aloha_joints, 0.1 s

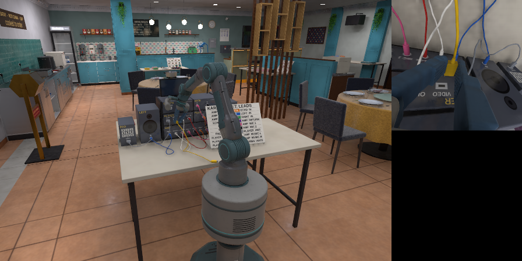R joints -18 22 97 16 45 1, 598 234 969, 21 27 -94, -15 96 25, 18. Torso joints 65. Base. Camera -1000 402 1511, 92 -18 -36, -20 -98 -1
[-0.311, 0.392, 1.687, 0.283, 0.785, 0.010, 0.20, 0.065, 0.000, 0.000, 0.000]

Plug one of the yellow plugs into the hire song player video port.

[-0.304, 0.438, 1.636, 0.281, 0.783, 0.011, 0.00, 0.065, 0.000, 0.000, 0.000]
